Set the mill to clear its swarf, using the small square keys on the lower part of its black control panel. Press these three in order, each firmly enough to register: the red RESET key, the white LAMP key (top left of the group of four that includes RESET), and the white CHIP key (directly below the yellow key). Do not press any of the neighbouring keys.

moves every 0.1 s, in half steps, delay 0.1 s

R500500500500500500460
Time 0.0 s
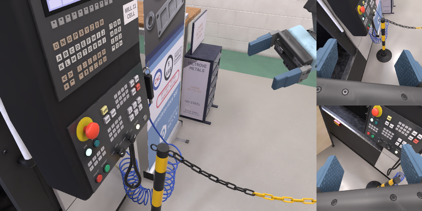C537 R557565376407532480470469590094e638641368 L469546240507531595590539481094e455616143

R487502505498506499460
R463506514495516497460
R444510520492526498460
R434512522490532498460
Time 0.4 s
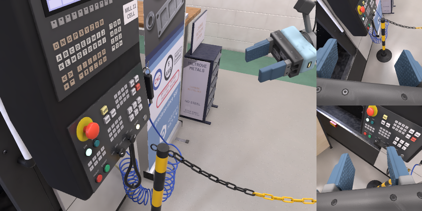C537 R552566378406533487477472593054e639640369 L469546240507531595590539481094e455616143

R431512525488534497461
R430510527490534498500
R430510527490534498500
R431512525490534498500
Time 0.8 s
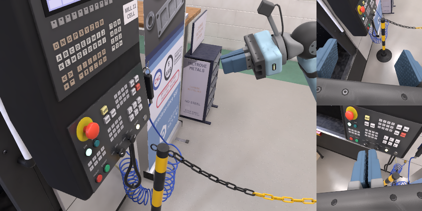C537 R536568383407535508501480598003e641632372 L469546240507531595590539481094e455616143

R431512525488534497500
R431512525487532499500
R436510523490530498500e489418528
R446510521492528498500e478434523
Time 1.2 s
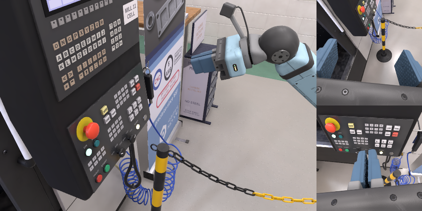C537 R521571389412539527524488596003e641616379 L469546240507531595590539481094e455616143

R452510522492528498500e452480517
R446512526492528498500e413524512
R435512525490530498500
R437512521490530498500
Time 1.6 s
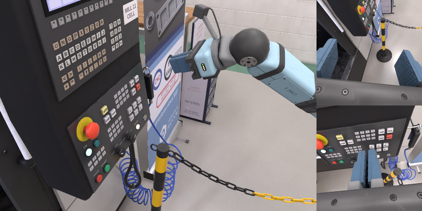C537 R511573393419542541542493591003e630611383 L469546240507531595590539481094e455616143

R446508517492526498500
R470504508496516498500
hold
R502500501
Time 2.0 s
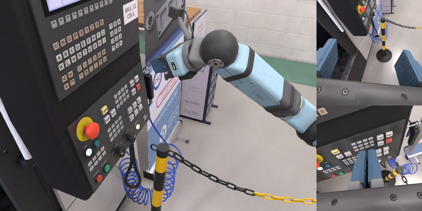C537 R499575397429546552558497582003e611616383 L468546240507531595590539481094e455616143

hold
R499502502
R499520511
R501542527
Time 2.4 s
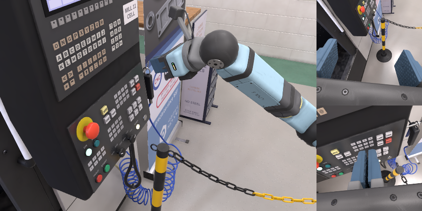C537 R499576397428546552558497582003e610616383 L469546240507531595590539481094e455616143

R502566543
R499582555
R495590559
R490592559
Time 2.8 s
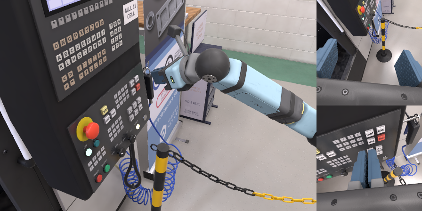C537 R499591407428546552558497582003e618619382 L469546240507531595590539481094e455616143

R481588560
R473580558
R466562550500502500500
R463538538
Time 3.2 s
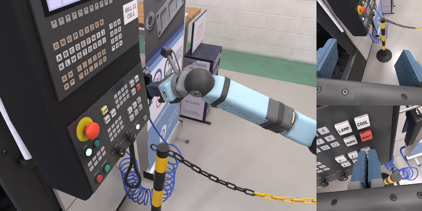C537 R494610420429546552558497582003e620625379 L469546240507531595590539481094e455616143

R468516521
R479506508
R484500506
R484500506
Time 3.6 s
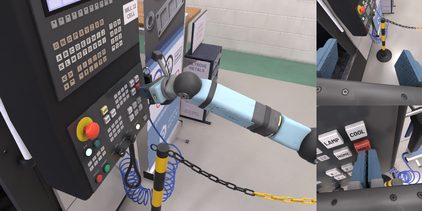C537 R488614425429546553558497581003e612628378 L469546240507531595590539481094e455616143

R489500504
hold
hold
R506498496
R518492489
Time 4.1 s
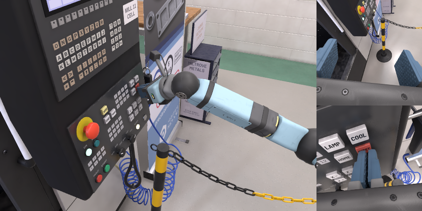C537 R487614425429546553558497581003e610629378 L469546240507531595590539481094e455616143

R516478474
R504464462
R487464467
R470472479
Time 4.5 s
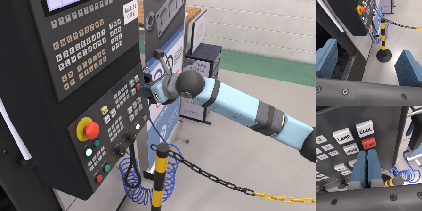C537 R490610420429546553558497581003e613627379 L469546240507531595590539481094e455616143

R470486493
R480498504
R486502507
R486500507
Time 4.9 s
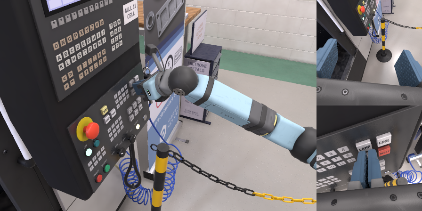C537 R485606418429546553558497581003e606628378 L468546240507531595590539481094e455616143

hold
R495500502
hold
hold
R506498496
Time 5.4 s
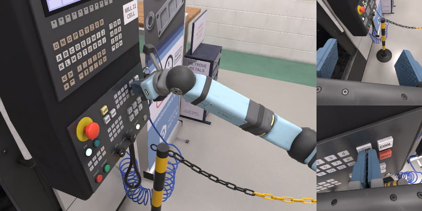C537 R483606419429546553558497581003e605628378 L469546240507531595590539481094e455616143

R518498489
R523500469
R519502449
R503508431
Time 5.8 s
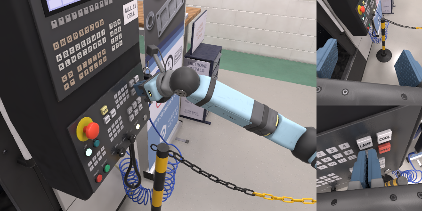C537 R485606417429546553558497581003e609628378 L468546240507531595590539481094e455616143

R484514420
R471520416
R464520417
R459518422
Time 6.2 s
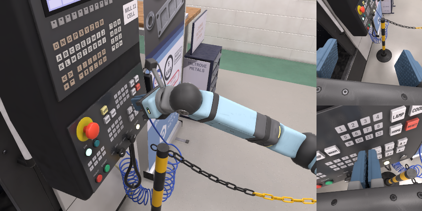C537 R484609398429546553558497581003e606632376 L469546240507531595590539481094e455616143

R457518431
R456516453
R458512476
R470508493
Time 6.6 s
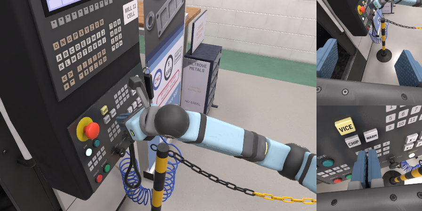C537 R475613384429546553558497581003e595638372 L469546240507531595590539481094e455616143

R482504505
R486502507
R486502507
hold
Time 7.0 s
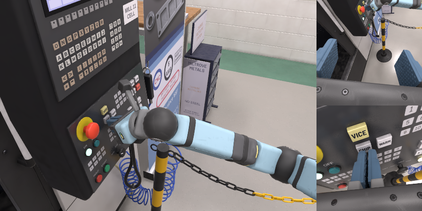C537 R469614384429546553558497581003e590639370 L469546240507531595590539481094e455616143

hold
hold
R517496492
R542490480500500500540
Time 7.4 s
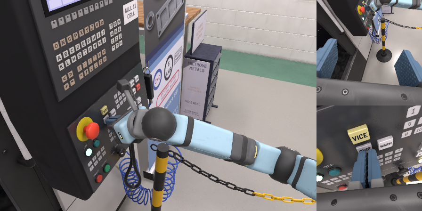C537 R469614384429546553558497581003e590639370 L469546240507531595590539481094e455616143

R569482470500500500540
R585474464500500500540
R588468462500500500540e570478521
R585466464498500499540
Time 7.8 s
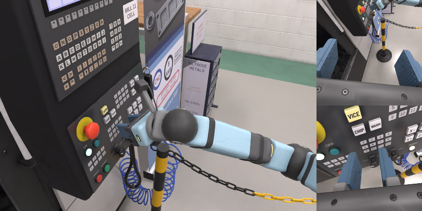C537 R480611379429546553558497581031e601638373 L468546240507531595590539481094e455616143

R570472468498500499534
R553476476
R527486488
R508496497
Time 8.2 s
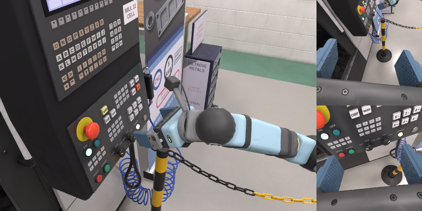C537 R498604371429546553558497581094e612633376 L469546240507531595590539481094e455616142

hold
hold
hold
hold
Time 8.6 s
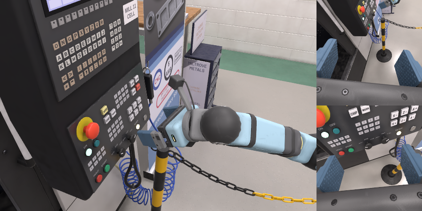C537 R499603371429546553558497581094e613632376 L469546240507531595590539481094e455616143

hold
hold
hold
hold
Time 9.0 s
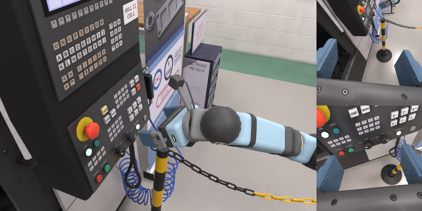C537 R499603370429546553558497581094e613632376 L469546240507531595590539481094e455616143

hold
hold
hold
hold
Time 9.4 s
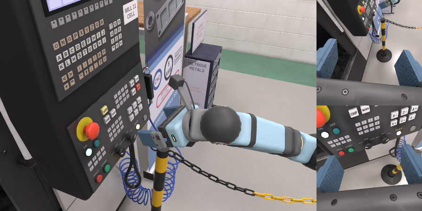C537 R499603370429546553558497581094e613632376 L469546240507531595590539481094e455616143

hold
hold
hold
hold
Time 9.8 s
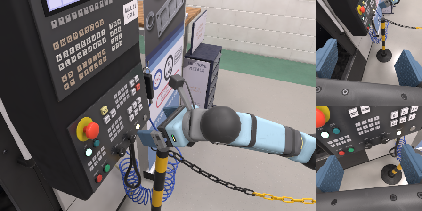C537 R499603370429546553558497581094e613632376 L469546240507531595590539481094e455616142

done
